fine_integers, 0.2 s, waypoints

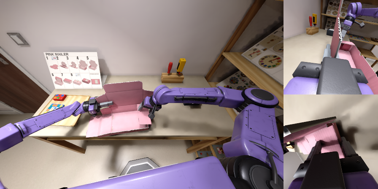R 434 -90 89, 22 35 -91, -23 -89 -39, 68. L 502 119 130, 5 -100 1, -100 -5 -3, 7. Base. Camera 125 -14 619, 63 -11 -77, -17 -99 0
43379,-8987,8910,-27220,3775,-2433,6802,50239,11912,12973,12256,-11941,12736,661,0,0,0

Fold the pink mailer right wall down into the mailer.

40964,-9367,8711,-26948,6016,-2054,7227,50274,11946,12744,12200,-12000,12762,49,20,0,-7
